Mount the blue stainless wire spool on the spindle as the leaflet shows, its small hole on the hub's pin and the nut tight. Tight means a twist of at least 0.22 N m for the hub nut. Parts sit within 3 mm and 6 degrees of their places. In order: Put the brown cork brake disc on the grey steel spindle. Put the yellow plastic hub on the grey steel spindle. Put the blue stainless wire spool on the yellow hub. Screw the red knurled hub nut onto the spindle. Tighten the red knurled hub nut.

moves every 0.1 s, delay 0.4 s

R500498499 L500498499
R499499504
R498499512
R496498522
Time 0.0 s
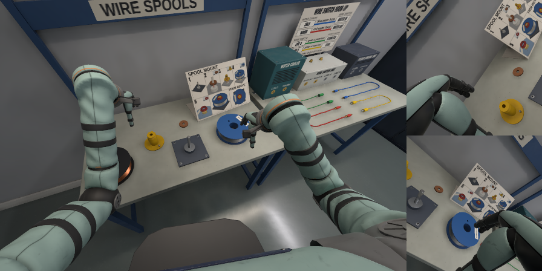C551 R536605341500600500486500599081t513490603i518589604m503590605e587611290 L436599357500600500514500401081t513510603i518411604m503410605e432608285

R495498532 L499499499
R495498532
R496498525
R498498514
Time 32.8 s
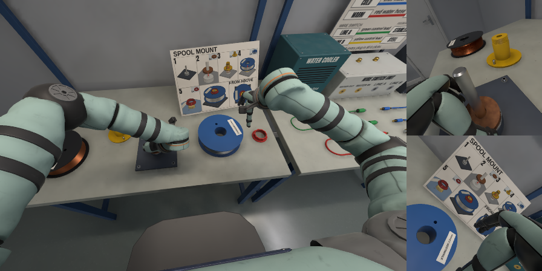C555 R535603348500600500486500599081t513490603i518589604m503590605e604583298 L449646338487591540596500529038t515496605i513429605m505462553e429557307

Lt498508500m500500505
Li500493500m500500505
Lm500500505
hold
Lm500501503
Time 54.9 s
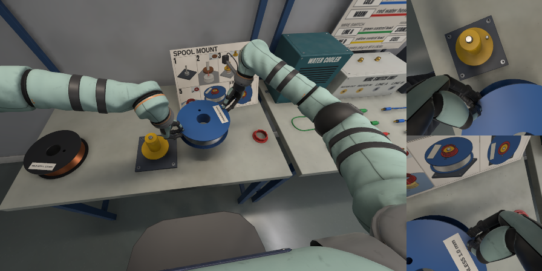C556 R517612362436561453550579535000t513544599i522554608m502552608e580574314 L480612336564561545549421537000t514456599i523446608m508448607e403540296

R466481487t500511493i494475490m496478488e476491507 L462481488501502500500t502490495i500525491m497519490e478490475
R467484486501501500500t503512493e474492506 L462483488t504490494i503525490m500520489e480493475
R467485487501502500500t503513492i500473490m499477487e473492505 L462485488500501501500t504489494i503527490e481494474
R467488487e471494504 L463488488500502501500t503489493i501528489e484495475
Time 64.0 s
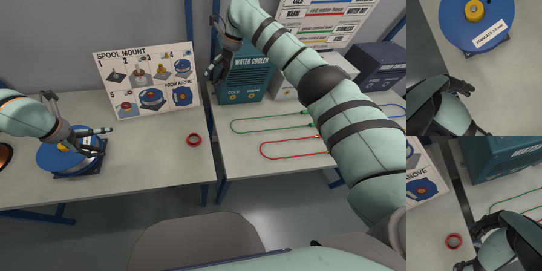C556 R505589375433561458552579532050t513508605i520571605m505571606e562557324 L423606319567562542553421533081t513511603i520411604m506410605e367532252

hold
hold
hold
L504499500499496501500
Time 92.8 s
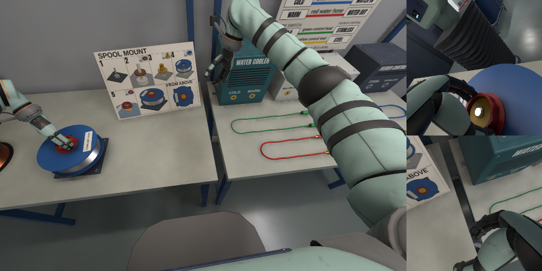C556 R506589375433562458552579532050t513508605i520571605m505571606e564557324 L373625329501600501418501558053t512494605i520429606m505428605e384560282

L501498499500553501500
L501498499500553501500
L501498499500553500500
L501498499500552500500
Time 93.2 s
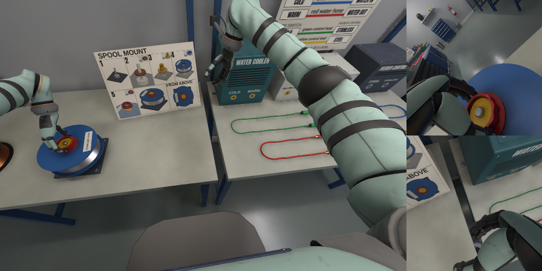C556 R506589375433562458552579532050t513508605i520571605m505571606e564557324 L373625329501600501485500599053t513494605i520429606m505429605e389555288

L501498499501552500500
L501498499501551499500
L501498499500552499500
L501498499500552500500
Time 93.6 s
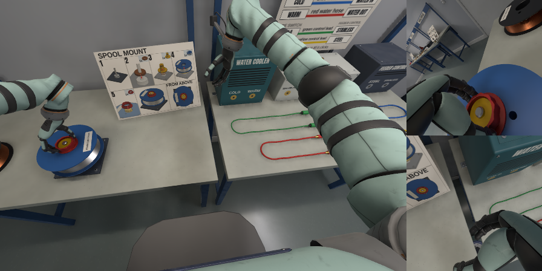C556 R506589375433562458552579532050t513508605i520571605m505571606e564557324 L373625329500600500561500579053t513494605i520429606m505429605e384546283

L501498499501552500500
L501498499501552499500
L501498498500552499500
L501498498500551499500
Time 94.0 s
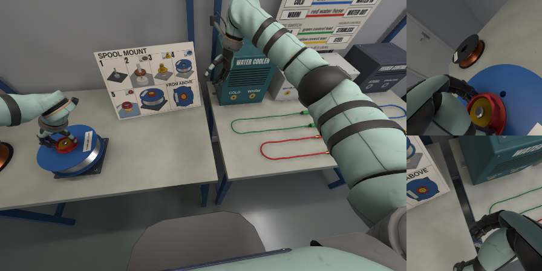C556 R506589375433562458552579532050t513508605i520571605m505571606e564557324 L374625329500600500599500511053t513494605i520429606m505429605e378539273

L501498499500550499500
L501498498501547499500
L500498498501539499500
L500498498500529499500
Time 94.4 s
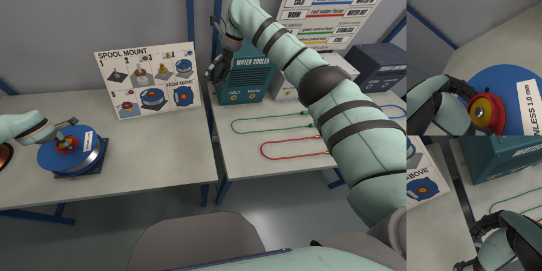C556 R506589375433562458552579532050t513508605i520571605m505571606e564557324 L374626330500600500577500436053t513494605i520428606m505428605e371536258

L500497499500516499500
hold
hold
hold
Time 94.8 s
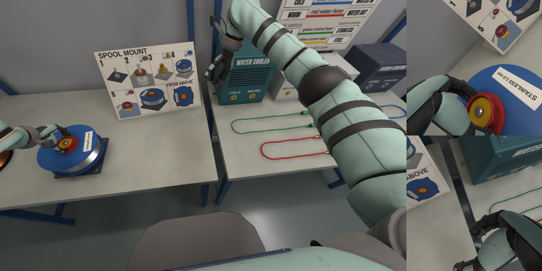C556 R506589375433562458552579532050t513508605i520571605m505571606e565557324 L374626329500600500518500402053t512493605i520428606m505428605e368534250

L501495499t500491500i500505500m500506500
L502494499500498501500t499500500i499500500m499500500
L502494498500488500500t500501500i500499500m500499500
L502495498499476500500t500501500i500498500m500498500
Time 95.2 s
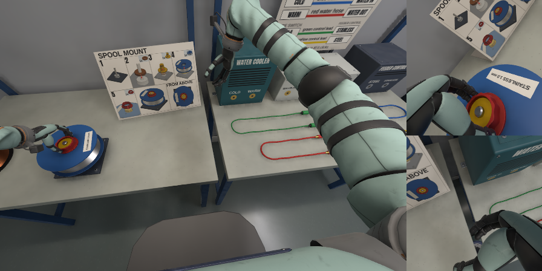C556 R506589375433562458552579532050t513508605i520571605m505571606e564557324 L374625329501600500503500400053t513493605i520428606m505428606e369533251

L501497499500464500500t501502500i500498500m500498500
L501498499500455501500t501503500i500498500m500498500
L501498500500450501500t500504500i499495500m500495499
L501498500500448501500e511506535
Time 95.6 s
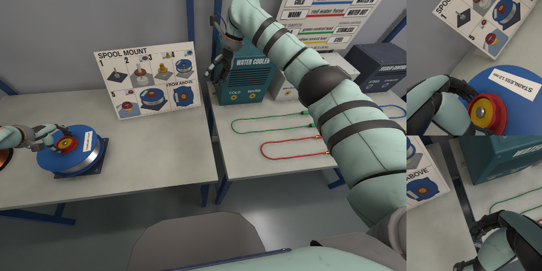C556 R506589375433562458552579532050t513508605i520571605m505571606e565557323 L374625329500600500507500400055t512495605i520428606m505428606e369533249

L501499500500447501500t500502500i500498500m501498500
L502499499499447500500
L502498499499447500500
L502498498499447501500
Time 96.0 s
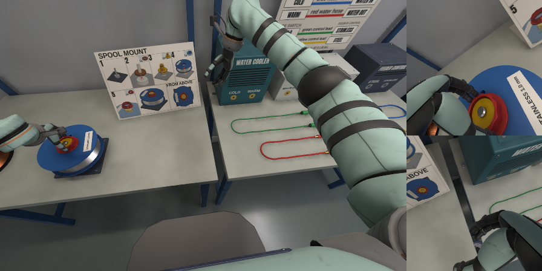C556 R506589375433562458552579532050t513508605i520571605m505571606e564557324 L373624330501600500568499426061t513497605i520424606m505424606e369537254

L502499498499448501500
L502499499499447500500
L502499499499447500500
L502498499499448500500
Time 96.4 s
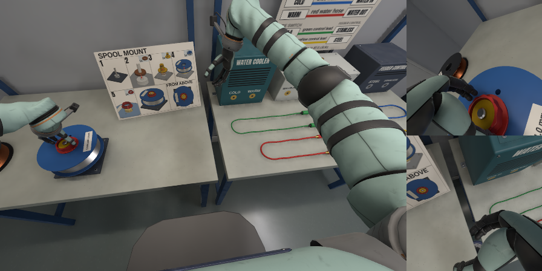C556 R506589375433562458552579532050t513508605i520571605m505571606e564557324 L373624330501600501599499487065t513499605i520422606m506421606e375539269

L501498499499448500500
L501498499500448500500
L501498499500449500500
L501499498500449500500
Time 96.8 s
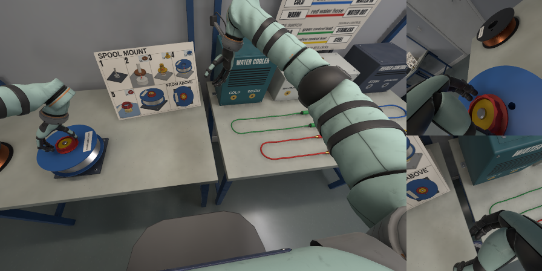C556 R506589375433562458552579532050t513508605i520571605m505571606e564557324 L373624329500600501571499571065t513499605i520422606m506422606e382545281

L501499498500448500500
L501498498500448500500
L501498497500449500500
L501499497501449500500
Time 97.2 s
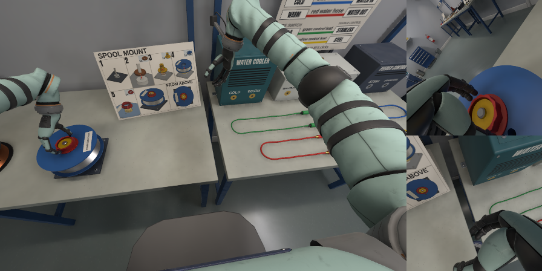C556 R506589375433562458552579532050t513508605i520571605m505571606e564557324 L373624329500600500499500600065t513499605i520422606m506422606e388553287

L501499497501448500500
L501498497501448500500
L501497498501448500500
L501496499501447500500
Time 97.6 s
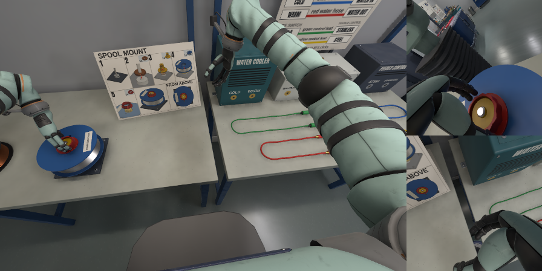C556 R506589375433562458552579532050t513508605i520571605m505571606e564557323 L374624330500600500434500575065t513499605i520422606m506422606e387559285

L501496499501447500500
L502497499502448500500
L502497499502450500500
L502497499502453500500
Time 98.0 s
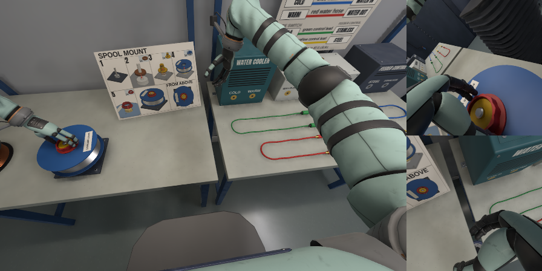C556 R506589375433562458552579532050t513508605i520571605m505571606e565557324 L374625329500600499400500497065t513499605i520422606m506422606e374561266

L503497500502460500500
L503497500502471500500
L503497500502485500500
L502497499501495500500
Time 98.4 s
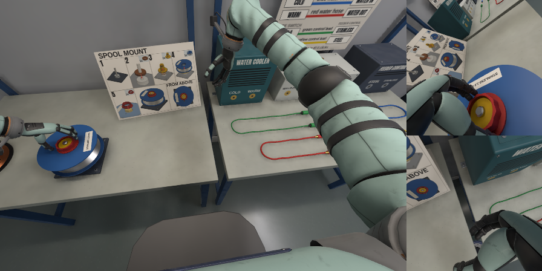C556 R506589375433562458552579532050t513508605i520571605m505571606e564557324 L373625329500600498432499426065t513499605i520422606m506422606e366557246

L502498499
hold
Lt500498500i500501500m500502500
L501499499t500496500i500503500m500504500
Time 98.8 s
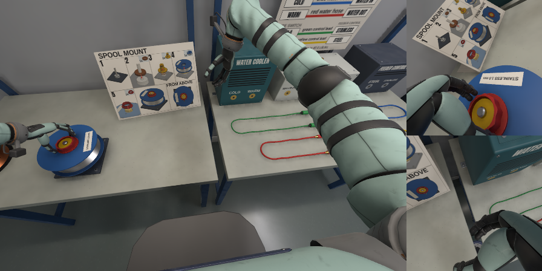C556 R506589375433562458552579532050t513508605i520571605m505571606e564557324 L373624330501600500471500404065t513499605i520422606m506422606e365551241

L501500499
L501500499t500496500i500503500m500505500
L501500499t500496500i500503500m500505500
L501501499t500496500i500503500m500505500
Lt500501500i500503500m500500499
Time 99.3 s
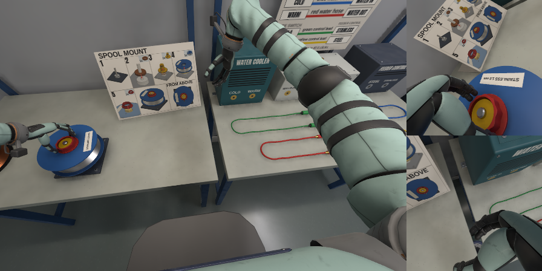C556 R506589375433562458552579532050t513508605i520571605m505571606e564557324 L374624330501600500472500404064t513499605i520422606m506423606e365551241

L501501499i500503500
L501501499500502500500t500499500i500499500m500501500
L501500499500512500500t500486500i499505500m500507500
L501499498500523501500t501473497i499511499m499513498
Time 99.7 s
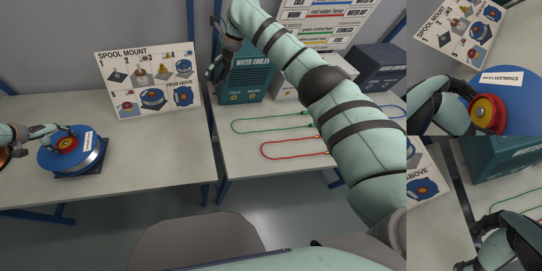C556 R506589375433562458552579532050t513508605i520571605m505571606e564557324 L374625330501600500472500404056t513495605i520426606m506427606e365551241

L501499499500533501500t502466493i499517498m499517496
L501499499500539500500m500517496
L502498499500539500500t502467493i499517498m500518496
L502498499500536500500
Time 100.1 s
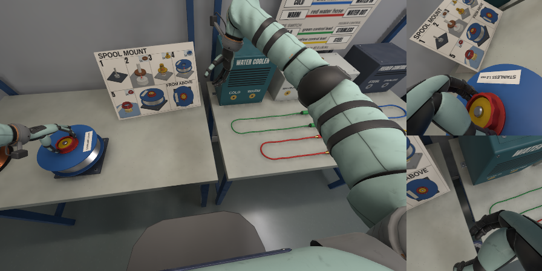C556 R506589375433562458552579532050t513508605i520571605m505571606e564557324 L373626330501600500465500406056t513495605i520427606m505427605e365553241

L502498499500534500500
L502498499500533501500
L502498499500534501500
L502498499500534500500
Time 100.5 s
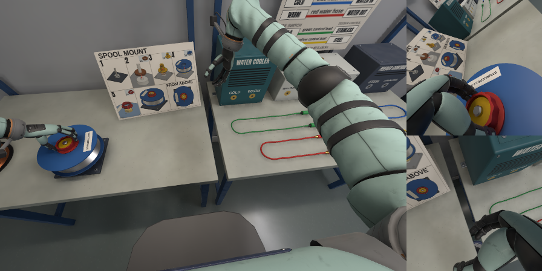C556 R506589375433562458552579532050t513508605i520571605m505571606e564557324 L374626329500600500422500438052t513493605i520428605m505428605e367560249

L502498499500533501500
L502498498500533501500
L502498498500534501500
L502498498500534501500
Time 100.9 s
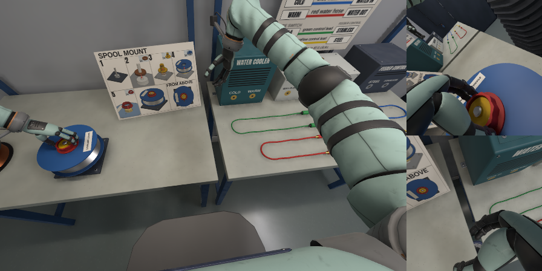C556 R506589375433562458552579532050t513508605i520571605m505571606e565557324 L374626329501600500401501484052t513493605i520429605m504429605e372562262

L502498498500533501500
L501497498500533501500t501466492m501517496
L501497498500534501500
L501498498499534502500
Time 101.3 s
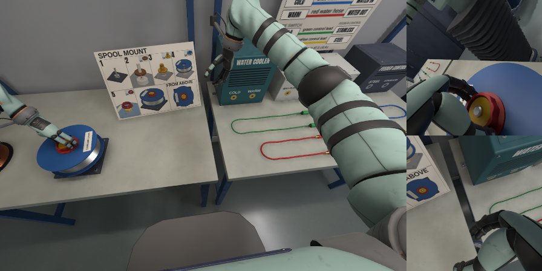C556 R506589375433562458552579532050t513508605i520571605m505571606e565557323 L374626329501600501406501534052t513493605i520429605m504429605e380562276

L500498497499534502500t496467492
L500497496500535501500t492468492i500518498
L499497496500535501500t488468492
L498498497500535501500
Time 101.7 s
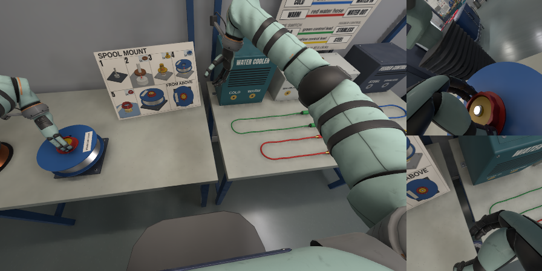C556 R506589375433562458552579532050t513508605i520571605m505571606e564557324 L374626330502600501434500575052t517493605i520428605m504429605e388560286

L499497497500536501500t487468492
L499497497500535501500
L500498498500535500500
L500497498500535500500
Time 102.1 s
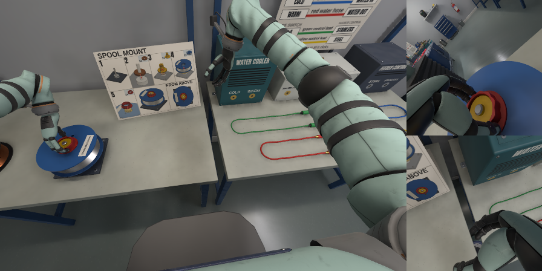C556 R506589375433561458552579532050t513508605i520571605m505571606e564557323 L374626329501600500477500597051t521492605i519428605m504430605e389556287

L500497499501535500500t491466492i500516499m502516496
L501497499501535500500
L501497499500535500500t490466492
L501497499500534500500e491492489
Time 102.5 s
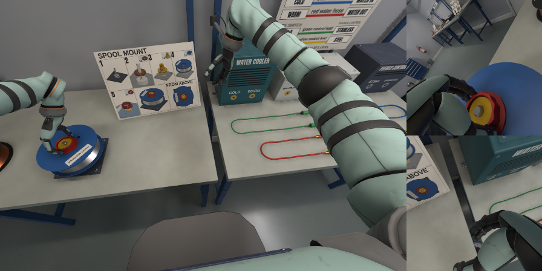C556 R506589375433562458552579532050t513508605i520571605m505571606e564557323 L374626329501600500528500596052t516493605i519429605m504430605e387550286

L501497499501534500500
L501498499501534500500
L501498499500534500500
L501497499500532500500
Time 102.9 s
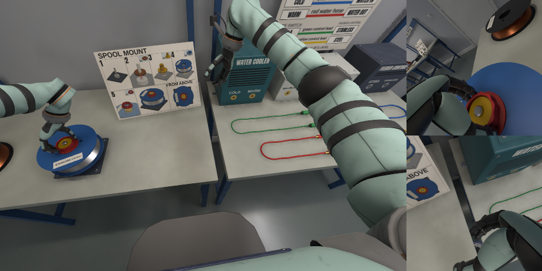C556 R506589375433562458552579532050t513508605i520571605m505571606e564557324 L374626329500600500572500570052t515493605i520429606m505430605e383545282

L501497499500527500500
L501497499500523500500
L501497499500518499500
L502497499500514499500
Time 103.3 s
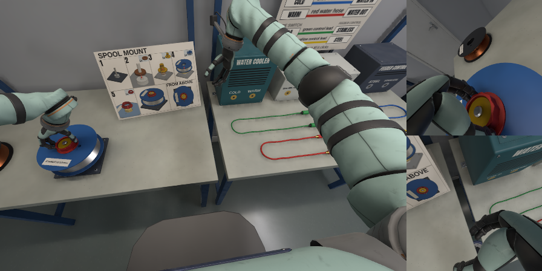C556 R506589375433562458552579532050t513508605i520571605m505571606e564557324 L373626329500600500596500527052t513493605i520429606m505429605e379541275

L502497499501508500500
hold
L501497499500502500500
hold
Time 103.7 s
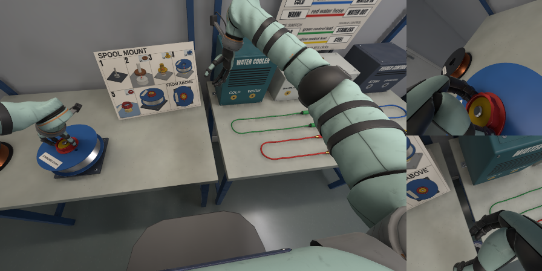C556 R506589375433562458552579532050t513508605i520571605m505571606e564557324 L374626329500600500600500494052t512493605i520429606m505429605e376539270

hold
hold
hold
hold
hold
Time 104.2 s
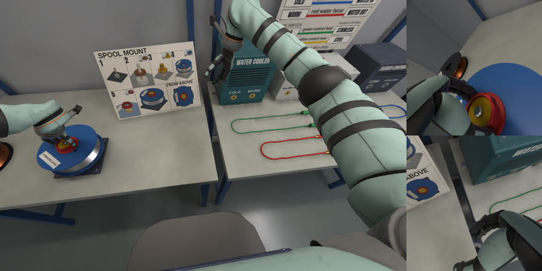C556 R506589375433562458552579532050t513508605i520571605m505571606e564557324 L374626329500600500599500488052t512493605i520429606m505429605e375539269

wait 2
L501497499500503500500
L501497499500512500500
L501497499500522500500
L501497499500529500500
L502497499500531500500
L502497498500531499500
L501497498500529499500t495467492i499516498
L501497498501525500500
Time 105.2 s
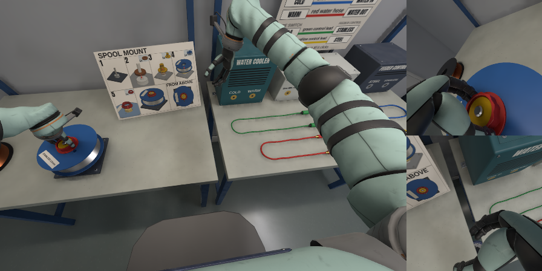C556 R506589375433562458552579532050t513508605i520571605m505571606e564557324 L373626329500600500597500477051t512493605i520429606m505429605e373538266

L501497499501520500500
L502497499500516500500
L501497499500513500500
hold
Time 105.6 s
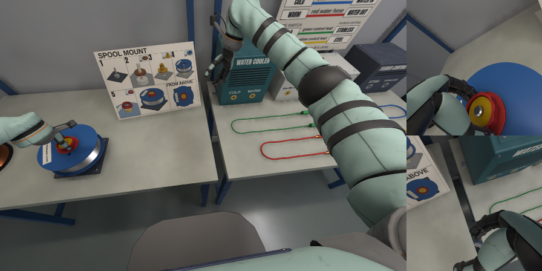C556 R506589375433562458552579532050t513508605i520571605m505571606e564557324 L374626329500600500576499435051t511493605i520429606m505429605e370537257

Lt496467492
L502497498500502500500
hold
hold
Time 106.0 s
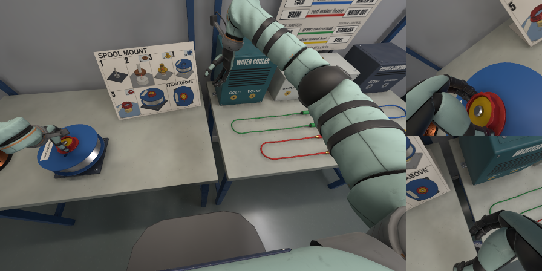C556 R506589375433562458552579532050t513508605i520571605m505571606e564557324 L374626329500600500559500419051t511493605i520429606m505429605e369537253

hold
L501497499500502500500
L501497499500504500500
L502497498500506500500t497467493
L502497499500507500500
L502497499500506500500
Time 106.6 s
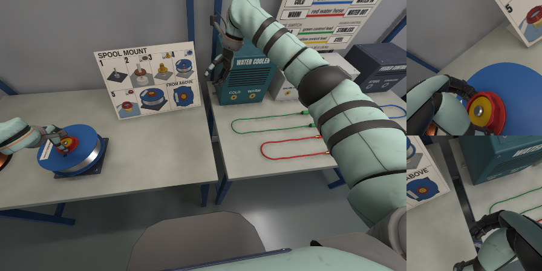C556 R506589375433562458552579532050t513508605i520571605m505571606e565557324 L374626329500600500557500418051t511493605i520429606m505429605e369537253

L502497499500504500500
L502497499
hold
hold
